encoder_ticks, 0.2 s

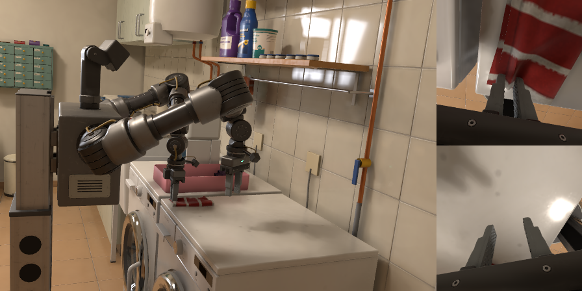R joints 123 22 -115 107 -70 26 48, 504 -168 973, 0 0 -100, -82 -58 0, 41. L joints 116 10 -117 130 -57 6 27, 376 97 867, 0 0 -100, 1 -100 0, 14. Torso joints 637. Base. Camera -46 -1429 1375, 35 92 -18, 94 -34 8
3447,2294,744,3260,1250,2342,2591,41,3366,2159,721,3530,1397,2120,2353,14,637,0,0,2048

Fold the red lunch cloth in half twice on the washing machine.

3447,2294,744,3259,1250,2342,2591,41,3364,2159,720,3530,1397,2118,2352,10,637,0,0,2048
